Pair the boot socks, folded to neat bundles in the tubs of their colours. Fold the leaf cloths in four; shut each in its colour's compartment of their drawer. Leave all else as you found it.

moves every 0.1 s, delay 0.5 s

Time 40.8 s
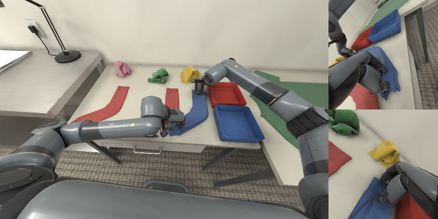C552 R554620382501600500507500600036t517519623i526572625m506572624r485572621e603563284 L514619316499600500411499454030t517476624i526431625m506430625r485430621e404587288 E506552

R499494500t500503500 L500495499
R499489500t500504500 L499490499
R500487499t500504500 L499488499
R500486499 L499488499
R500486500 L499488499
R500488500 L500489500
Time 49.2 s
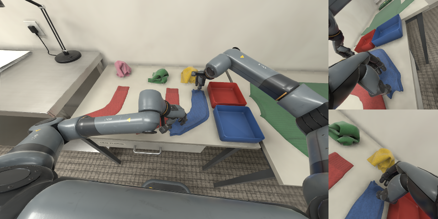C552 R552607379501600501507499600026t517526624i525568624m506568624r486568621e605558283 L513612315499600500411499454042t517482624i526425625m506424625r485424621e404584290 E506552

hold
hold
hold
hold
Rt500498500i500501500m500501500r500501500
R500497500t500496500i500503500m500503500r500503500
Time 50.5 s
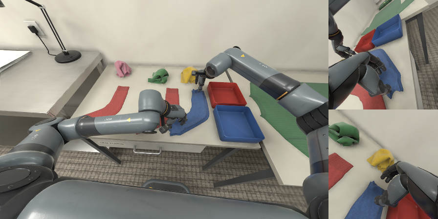C552 R552606379501600500507499600052t516513624i527581624m506581625r484581621e605557283 L513612315499600500411499454042t517482624i526425625m506424625r485424621e404584290 E506552

hold
hold
hold
R508494496t500501500m500499500r500499500 L501501500
R517488491t500503500i500498500m500497500r500497500 L501503501t500498500r500501500
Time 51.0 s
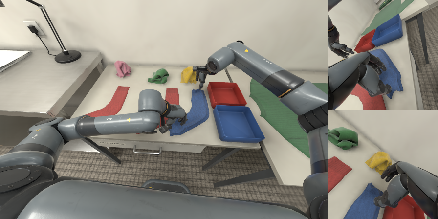C552 R552601379501600501507499600057t516510624i527583624m506584625r484584621e605556284 L513612315499600500411499454042t517482624i526425625m506424625r485424621e404584290 E506552

R526482485t501505500m500499500 L502505502i500501500m500501500
R531479481t501513499i499493500m500497500r500496500 L502506501t500498500i500502500m500502500r500502500
R534481478t500501500i500499500m500499500 L502506501t500495500i500503500
R533487477t500509499i500494500m500495500r500497500 L501506501t500499500i500501500
R533492476500502500500t500497500i500499500m500497500 L501505501
R532497475500505500500t500498500 L501504501
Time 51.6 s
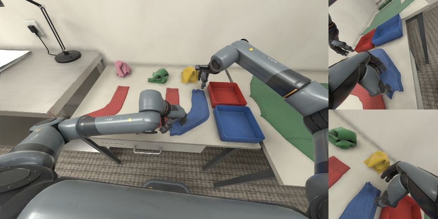C552 R555598377501600501507499600055t516511624i527583624m506583625r484583621e608555281 L513612316499600500411499454041t517482624i526425625m506424625r485424621e405584290 E506552

R532500474499506501500m500499500r500499500 L500504500
R532500473499507501500t500499500r500499500 L500504500
R532500471499507500500i500499500m500499500r500499500 L500504500
R531500471500507500500i500500501r500499500 L501503500
R528500472500506500500t500504500i500498500m500499500r500499500 L500503500
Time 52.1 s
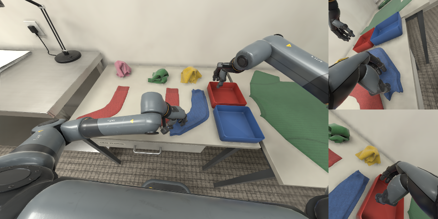C552 R573590366501600501508499600041t517520623i526576625m506578625r485578621e619549266 L514615316499600500411499454036t517479624i526427625m506426625r485426621e405585290 E506552

R524500475499505500500t500501500i500499500m500499500r500499500 L500502500
R519500480499505500500 L500502500
R514500486
R508500492
R503500497500501500500
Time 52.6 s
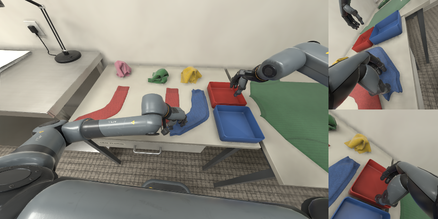C552 R590590351500600501520499598044t517517623i526577625m506577625r485577621e626540247 L514617317499600500411499454037t517479624i526427625m506426625r485426621e405586289 E506552

hold
hold
hold
L500503500
L500507500
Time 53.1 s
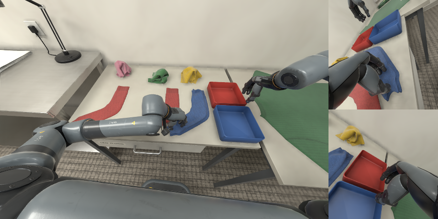C552 R599590341500600501527499596042t517518623i526576625m506576625r485576621e626531235 L515618317499600500411499454037t517479624i526427625m506426625r485426621e405586289 E506552

L500507500
L500505500
L499505499
hold
L499504500
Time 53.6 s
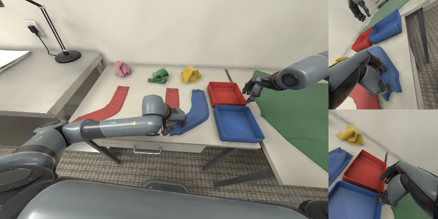C552 R599590341500600501527499596042t517518623i526576625m506576625r485576621e626530235 L515619317499600500411499454037t517479624i526427625m506426625r485426621e405587289 E506552

hold
Lt501501500
hold
hold
L500504500t500496499i500502500m500501500r500505500
Lt501485497i499508499m500504499
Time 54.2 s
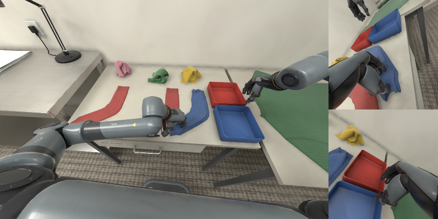C552 R599590341500600501527499596042t517518623i526576625m506576625r485576621e626530235 L515620317500600500411500454037t517480624i526427625m506427624r485426621e405587288 E506552

L501504500t502473492i499514496m500507498r500505500
L501503501t504466487i498519494m500510497r500503500
L501503501i499516495m500509498r500504500
L501502501t502485494i499512497m500507499r500504500
L501503501t502485493i499513496m500506499r500504500
L502504501t502484493i499514496m500506499r500504500
Lt503482492i499516495m500507499r500504500
L501504501r500503500
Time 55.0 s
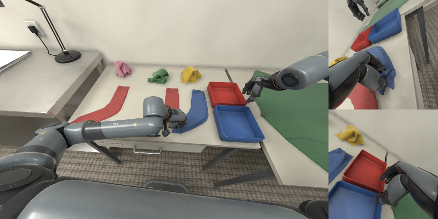C552 R599590341500600501527499596042t517518623i526576625m506576625r485576621e626530235 L515621317500600500411500454002t518455617i525438622m506435622r486433621e406588288 E506552

L502504501t503480491i499517494m500508498r500503500
Lt503479490i499518494m500508497r500503500
L502504501m500508497r500503500
Lt503478489i498519493m500509497
L502505501t503477488r500502500
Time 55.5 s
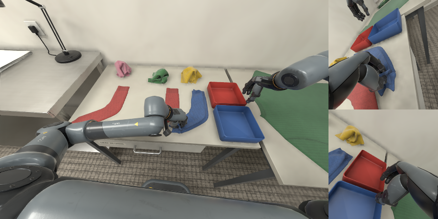C552 R599590341500600501527499596042t517518623i526576625m506576625r485576621e626530235 L516621318500600500411500454000t518456619i525439623m506439623r486439621e407588289 E506552

L502504501i498519492r500502500
Lt503476488i498520492m500509496
hold
Lr500501500
Lt504475487m500510496
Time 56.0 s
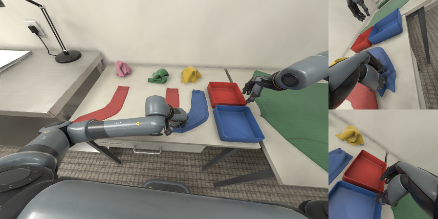C552 R599590341500600501527499596042t517518623i526576625m506576625r485576621e626530235 L517620318500600500411500454000t518456620i525440624m506440624r487443621e408588290 E506552

Lr500501500
hold
Li498521491
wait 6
L500499501
L501496502
L502492504r500501500
L503487505
L504486506500499500500t504475487
R500500500 L504486507500497500500
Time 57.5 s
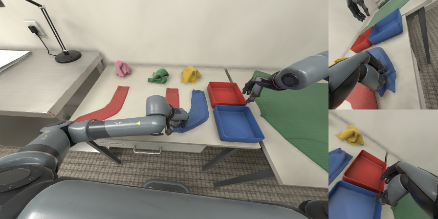C552 R599590341500600501527499596042t517518623i526576625m506576625r485576621e626530235 L518620318500600500411500454000t518456620i525440624m506441624r487445621e408588290 E506552

L505487508499497500500m500511496
L505488508499497500500i498522491m500511495
L505489508500497500500t504475486
L505491507500497500500t504474486m500511495r500501500
L504493507
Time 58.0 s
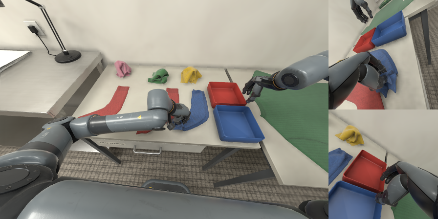C552 R599590341500600501527499596042t517518623i526576625m506576625r485576621e626530235 L519615321499600500412499453000t518456620i525440625m506441624r487446621e410586293 E506552

L503495505500498500500i498522490
L501497503
Lm500512495
hold
L500500500
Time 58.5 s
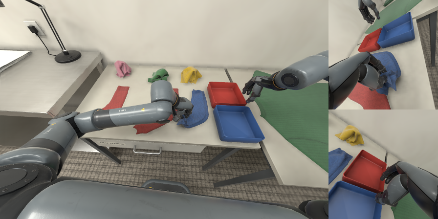C552 R599590341500600501527499596042t517518623i526576625m506576625r485576621e626531235 L522609325499600499414499448000t518456620i525440625m506441625r487446621e415584297 E506552

hold
L502496503500498500500
L504492506500496500500
L507488510501494500500
L508486512501493500500
L509486513500493500500
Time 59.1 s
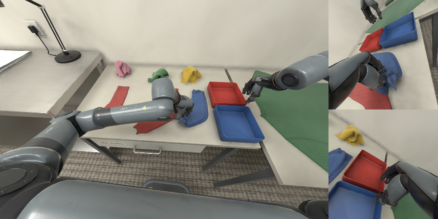C552 R599590341500600501527499596042t517518623i526576625m506576625r485576621e626531235 L522608326499600499415499447000t517456620i525440625m506441625r487447621e416584298 E506552

L509487514500492500500
L509487515501492500500
L510488516501491500500
L511489517500491500500
L511489517500491500500i498523490
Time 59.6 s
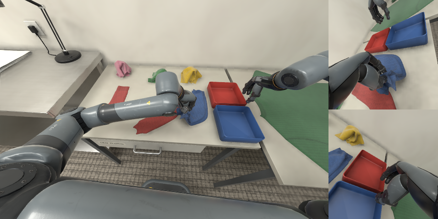C552 R599590341500600501527499596042t517518623i526576625m506576625r485576621e626531235 L525603331499600499420499440000t517456620i525440625m506441625r487447621e420583301 E506552

L511490518501491500500
L510493518501491500500
L511496517500490500500r500501500
L511499517500490500500
L511503518501490500500
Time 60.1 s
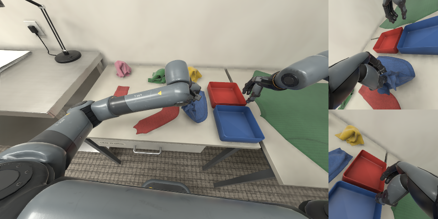C552 R599590341500600501527499596042t517518623i526576625m506576625r485576621e626531235 L531596339499600499431499428000t517456620i525440625m506441625r487447621e429579306 E506552

L511505518501490500500
L511507518500490500500
L511507517500490500500
L511508516501490499500
L510508516501491499500
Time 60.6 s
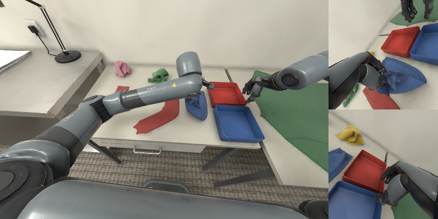C552 R599590341500600501527499596042t517518623i526576625m506576625r485576621e626531235 L537594349499600499445499416000t517456620i525440625m506441625r487448621e439576309 E506552

L510509516501492500500
L509511515501492500500e515495501
L509513515500492500500
L508514514500492500500
L508513512501493500500
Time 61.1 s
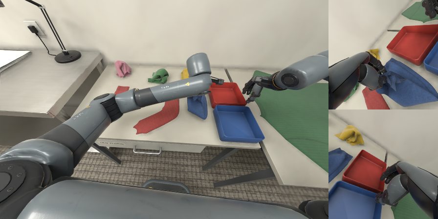C552 R599590341500600501527499596042t517518623i526576625m506576625r485576621e626530235 L543598358500600499462499408000t516456620i525441625m506441625r487448621e448575310 E506552

L507512510501494499500
L505510508500496499500t506473485
L503508506500497500500
hold
L500501500501499500500
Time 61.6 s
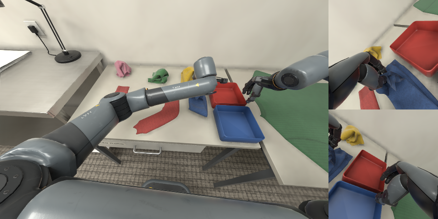C552 R599590341500600501527499596042t517518623i526576625m506576625r485576621e626530235 L548605366499600499476499403000t516456621i525441625m506441625r487448621e457573310 E506552

hold
hold
hold
L500501502
L501503505500499500500
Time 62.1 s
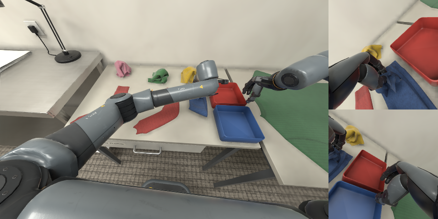C552 R599590341500600501527499596042t517518623i526576625m506576625r485576621e626530235 L550608369499600499482499402000t516456620i525441625m506441625r487448621e462573309 E506552

L503505506500498500500
L504506507500497500500
L504506508500497499500
L503506508500497499500
L503505507500498500500
L503505506500498500500
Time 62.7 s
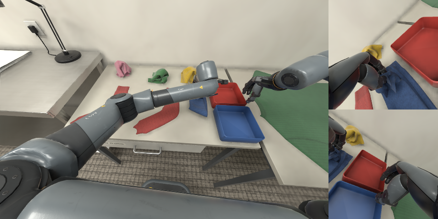C552 R599590341500600501527499596042t517518623i526576625m506576625r485576621e626531235 L550609370499600500483500402000t516456620i525441625m506441625r487448621e463573309 E506552

L502504505
L502502504
L500501502
hold
hold
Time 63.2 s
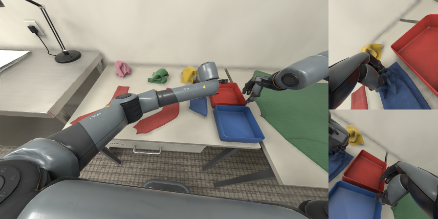C552 R599590341500600501527499596042t517518623i526576625m506576625r485576621e626530235 L552612374500600499488499401000t516456620i525441625m506441625r487448621e468572308 E506552

hold
L500500502t506473486
L501500504t504481491i499517493m500509495r500498500
L501501507t502501500i500503498m500500498r499492500
L501501509t501509503i500500499m500500499
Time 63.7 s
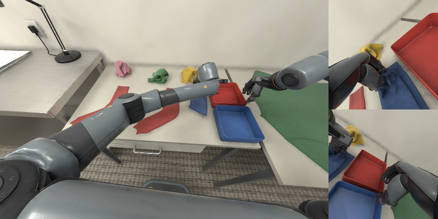C552 R599590341500600501527499596042t517518623i526576625m506576625r485576621e626531235 L553614376500600499489499401000t516456620i525441625m506441625r487448621e470571307 E506552

L501501509t501517503i501493500m500494500r499489500
L501500510t501513502i500495501m500497500r500496500
L502501513t501512501i501492501m500493500r499493500
L502501514t500502500i500499500m500499500r500498500e513487499
L501501515t500505500i501494500m500494500r499493500e512484500
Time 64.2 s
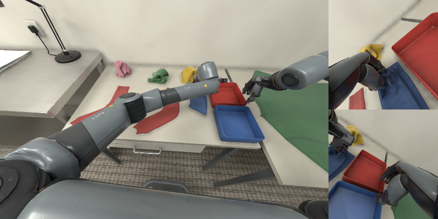C552 R599590341500600501527499596042t517518623i526576625m506576625r485576621e626531235 L553614378500600499489499401001t516458621i525441624m506440625r487443621e471571307 E506552

L500500515t500501500i500498500m500498500r500498500e514485499
L500500513t500506500i501494500m500493500r499493500e516489496
L501499510e515490495
L500498506r500496500e510493498
L499496504m500499500e503494501
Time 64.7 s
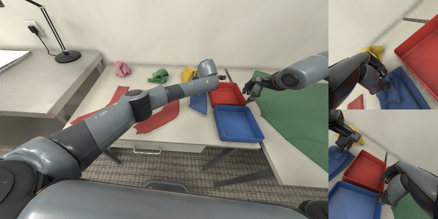C552 R599591341500600501527499596042t517518623i526576625m506576625r485576621e626531235 L554615385500600499489499401023t517474624i525434625m506434625r486434621e477567306 E506552

L498494503e498494503
L497490503e495493506
L497487502e492492507
L496485501e490492508
L496485501
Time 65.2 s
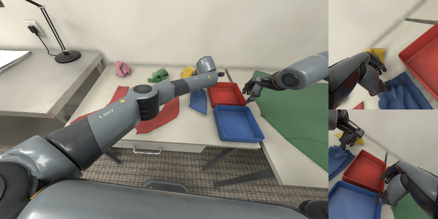C552 R599591341500600501527499596042t517518623i526576625m506576625r485576621e626531235 L554615390500600499489499401036t517479624i526428625m506427625r485427621e484560304 E506552

L495486501
L496488500
L497492500
L499496500
hold
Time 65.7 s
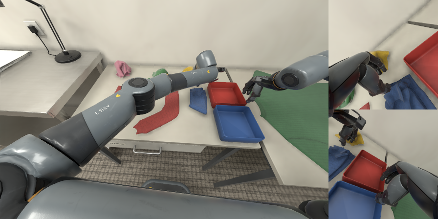C552 R599590341500600501527499596042t517518623i526576625m506576625r485576621e626531235 L552608392500600499489499401036t517480624i526427625m506427625r485426621e481556307 E506552

hold
hold
R499499500t500499500 L492494498
R498499500t500498500i500502500m500501500r500501500 L482488496500502500500
R496499501499500500500 L472482494500503500500
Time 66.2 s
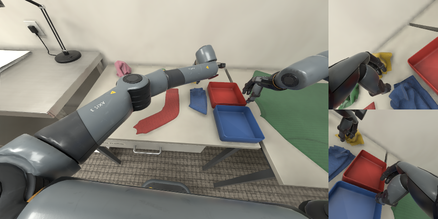C552 R599590341500600501527499596042t517518623i526576625m506576625r485576621e626531235 L551604392500600499489499401036t517480624i526427625m506427625r485426621e477554309 E506552

R493499501t500498500i500502500m500502500r500502500 L465479492500504500500
R493500501 L462481490500504500500e449496511
R492500500 L463485489499504500500
R490500500501502499500 L463490488499506501500
R487501501502504499500 L462494488499507501500
R483501501503504499500 L461496487499508500500
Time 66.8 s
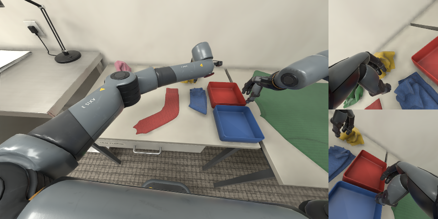C552 R598590341500600500527500596044t517516623i526577625m506577625r485577621e626531236 L545599390500600500486500401036t517480624i526427625m506427625r485426621e466554313 E506552

R481502501503504498500 L461497486499508500500
R479503500503505498500 L461497484499509500500e454497489
R477504500503505499500 L461498484499509500500
R474504500503505499500 L460499484499508500500
R473505501503505498500 L460498484499508500500
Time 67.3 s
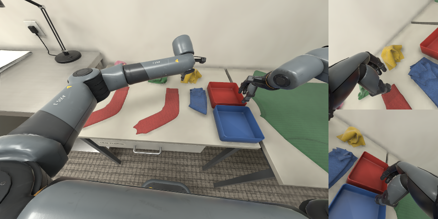C552 R593591342501600502530498595046t517515623i526578625m506578625r485578621e626533239 L525592385500600500477500403036t517480624i526427625m506427625r485426621e439554316 E506552

R473505501503505498500 L460498483499508500500
R474505501503505499500 L461499483500508500500
R474505501503504499500 L461499483500508500500
R475506501503504499500 L460500484499509501500
R477506502503505498500 L460500484499509501500e469485470
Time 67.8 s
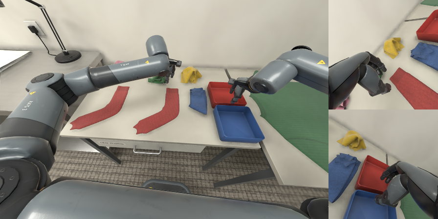C552 R582592342503600507539492592046t517515623i526578625m506578625r485578621e626539246 L504591377500600500462500407036t517480624i526427625m506427625r485426621e415554309 E506552

R479508501502505498500 L461499484499508500500e471482468
R482508501502503499500 L461499485499507500500e474481467
R484509501502502499500 L460500485499507500500e478479466
R486509502501502499500 L460500485500507500500
R486511502501502499500 L461501486500507500500
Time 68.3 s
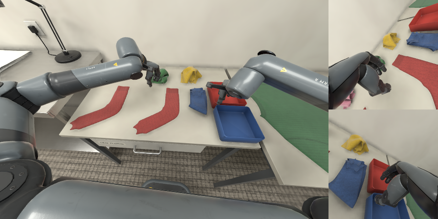C552 R568595343507599513546486588046t517515623i526578625m506578625r485578621e623547258 L482590368500600500449500414036t517480624i526427625m506427625r485426621e395551295 E506552

R487513502 L460501486499507500500
R487515502501501500500 L460501486499507500500
R488516503501502500500 L460501485499507500500
R490516503 L462501485499507500500
R491515503 L465501487500506500500
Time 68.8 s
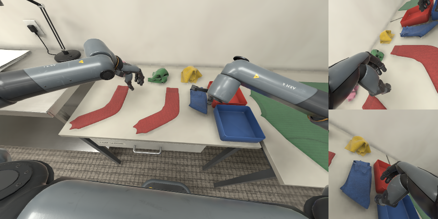C552 R558599344510598515551482584046t517515623i526578625m506578625r485578621e617554268 L461589359500600500437500422036t517480624i526427625m506427625r485426621e381539277 E506552

R492515502501501499500 L469501489500506500500
R495512502e494504505 L476501491499505500500
R496508501e496498504 L483501493499503501500
R498504500e499497502 L491501496
Re500499501
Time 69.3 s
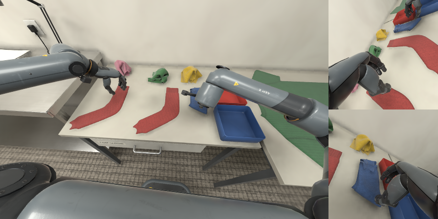C552 R552606346511598517554480582046t517515623i526578625m506578625r485578621e612560274 L440590351500600500427500431036t517480624i526427625m506427625r485426621e377527259 E506552

L500500500
hold
R500501500
R500505501
R501509502
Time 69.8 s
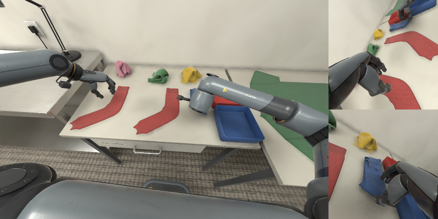C552 R549613346512598517554479581046t517515623i526578625m506578625r485578621e610562277 L429592347499600500423500437036t517480624i526427625m506427625r485426621e378521253 E506552

R501511502
R501510502
R500506501
R500502500
hold
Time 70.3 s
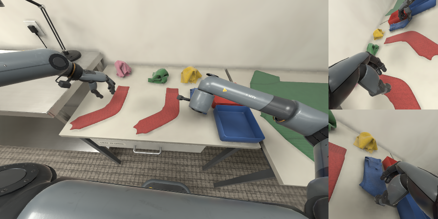C552 R549614347512598517554479581046t517515623i526578625m506578625r485578621e609562277 L428591347499600500423499437036t517480624i526427625m506427625r485426621e378521253 E506552

hold
R500502500
R500505500
R500506500
R501504500
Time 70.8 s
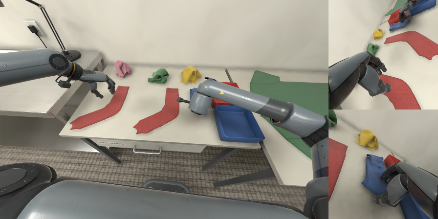C552 R549618347512598517554479581046t517515623i526578625m506578625r485578621e609564277 L428591347499600500423499437036t517480624i526427625m506427625r485426621e378521253 E506552

R501504500
hold
hold
hold
R501503500t501499501
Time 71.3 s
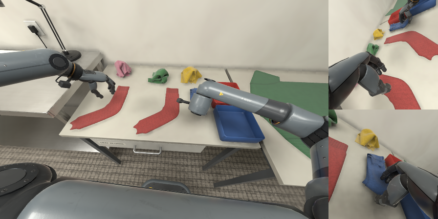C552 R549619348512598518554479582046t516516623i526578625m506578625r485578621e609564277 L428591347499600500423499437036t517480624i526427625m506427625r485426621e378521253 E506552

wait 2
Rt501502500i500499500m500499500r500495500
Rt501510498i500494499m500497499r501494500
R501503500t501519497i499489499m500494499
R501502501t502523495i499487498m500493499r500497500
Rt503529490i499482496m500489498r500496500
R500501500t502519493m500490498r501494500
R500502500t500505499i500494499m500494499r501493500
Rt500497502i500497500m500498500r501494500
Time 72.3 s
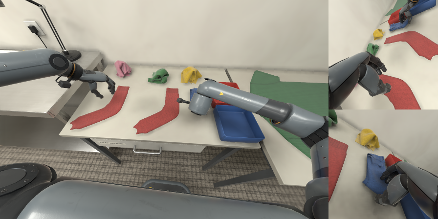C552 R549619348511598517554479582042t517518623i526576625m506577624r485574621e609564277 L428591347499600500423499437036t517480624i526427625m506427625r485426621e378521253 E506552

R500502500t499495503i500499500m500499501r500495500
Rt499494503i500499501r500496500
R500503500t499494502i500501501
Rt500495502m500499501r500498500
Rr500498500
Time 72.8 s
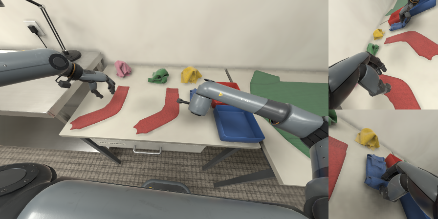C552 R549620348512598517554479581005t518543618i525563623m506566623r486567621e609565277 L428591347499600500423499437036t517480624i526427625m506427625r485426621e378521253 E506552

Rt500497501
Ri500502501m500500501r500500499
Rt500494501i500504501m500502500r500504500
Rt500491501i501506501m500504500r499509500
Rt500491501i501507500m500505500r499509500
